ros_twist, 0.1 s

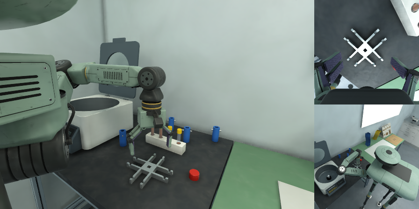R 502 -126 87, 0 0 -100, 64 -77 0, 120. Base. Camera 68 -323 385, 89 36 -27, 38 -92 2

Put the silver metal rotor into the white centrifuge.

twist: {linear: {x: 0.001, y: 0.010, z: -0.043}, angular: {x: -0.03, y: -0.08, z: 0.00}}
gripper: {position: 0.113}
cmd_vel: {linear: {x: 0.000, y: 0.000}, angular: {z: 0.00}}
